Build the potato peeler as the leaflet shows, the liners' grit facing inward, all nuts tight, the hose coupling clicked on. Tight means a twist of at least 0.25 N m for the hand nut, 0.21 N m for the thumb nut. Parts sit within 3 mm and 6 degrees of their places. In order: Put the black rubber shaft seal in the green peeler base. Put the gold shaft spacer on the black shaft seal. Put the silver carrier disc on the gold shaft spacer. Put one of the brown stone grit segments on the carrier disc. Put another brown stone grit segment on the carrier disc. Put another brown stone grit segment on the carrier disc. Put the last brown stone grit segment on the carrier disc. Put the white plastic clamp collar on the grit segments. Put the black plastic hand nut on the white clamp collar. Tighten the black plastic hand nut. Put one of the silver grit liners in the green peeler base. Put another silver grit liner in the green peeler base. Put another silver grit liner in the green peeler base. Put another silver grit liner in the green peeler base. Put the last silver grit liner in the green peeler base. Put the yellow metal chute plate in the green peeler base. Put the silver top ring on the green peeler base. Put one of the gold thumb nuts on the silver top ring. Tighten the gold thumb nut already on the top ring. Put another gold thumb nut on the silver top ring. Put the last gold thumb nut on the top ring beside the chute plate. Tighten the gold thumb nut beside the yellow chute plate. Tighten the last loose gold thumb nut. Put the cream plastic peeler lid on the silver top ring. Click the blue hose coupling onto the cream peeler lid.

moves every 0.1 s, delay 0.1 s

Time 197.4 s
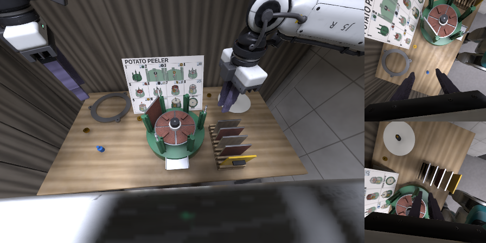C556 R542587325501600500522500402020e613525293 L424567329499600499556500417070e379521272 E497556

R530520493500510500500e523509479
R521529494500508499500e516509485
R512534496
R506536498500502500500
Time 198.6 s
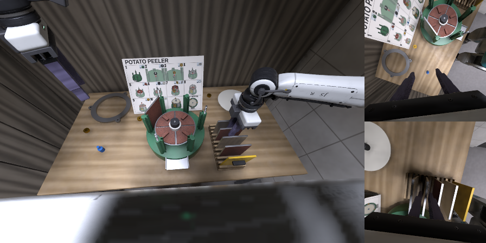C556 R554625322501600499507499400020e620541287 L424567329499600499556500417070e378522272 E497556

hold
R500501500
hold
hold
R500500500500500500480
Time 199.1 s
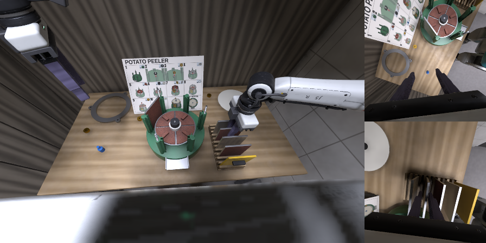C556 R554626322501600499507499400020e620541287 L424567329499600499556500417070e379522272 E497556

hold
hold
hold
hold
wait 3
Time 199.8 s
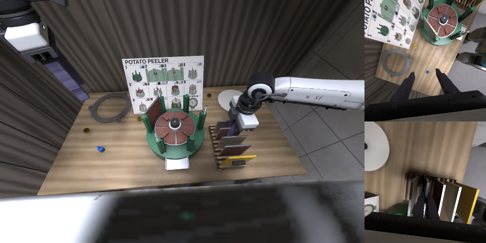C556 R554626322501600499507499400007e620541287 L424567329499600499556500417070e379522272 E497556

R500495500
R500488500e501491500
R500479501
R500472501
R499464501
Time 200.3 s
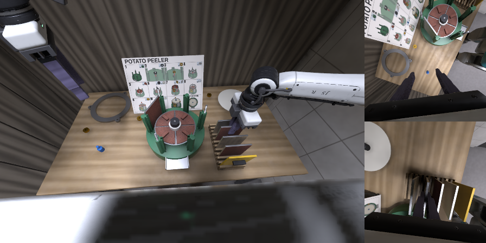C556 R554619322501600500507500400009e621536286 L424566329499600499556500417070e379521272 E497556

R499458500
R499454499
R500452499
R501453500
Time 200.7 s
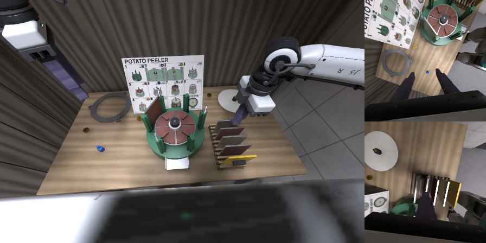C556 R554600322501600500507500400000e621529285 L424566329499600499556500417070e379521272 E497556

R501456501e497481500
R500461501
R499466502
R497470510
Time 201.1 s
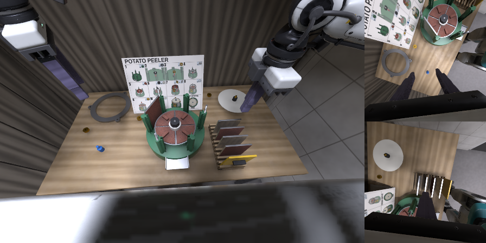C556 R554581323501600500507500400000e620522285 L424566329499600499556500417070e379521272 E497556

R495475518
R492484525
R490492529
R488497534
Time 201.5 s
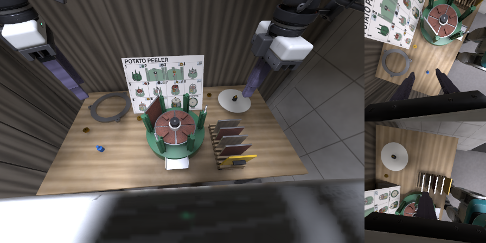C556 R552572331501600499507499400000e613519291 L424566329499600500556500417070e379521272 E497556

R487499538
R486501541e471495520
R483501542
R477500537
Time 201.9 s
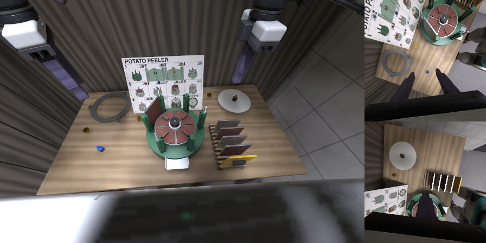C556 R546571348501600498506498400000e600517300 L424566329499600500556500417070e379521272 E497556

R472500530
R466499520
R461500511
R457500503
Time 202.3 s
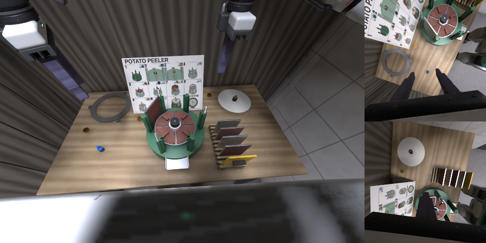C556 R530571359501600499507498400000e583517307 L424566329499600499556500417070e379521272 E497556

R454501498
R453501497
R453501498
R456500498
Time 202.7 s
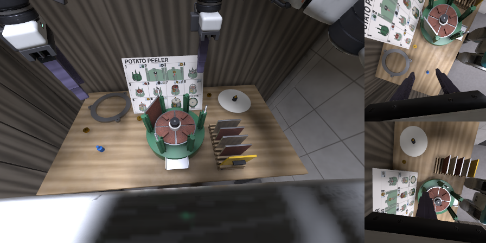C556 R512571359501600499506499400000e567516310 L424566329499600499556500417070e379521272 E497556

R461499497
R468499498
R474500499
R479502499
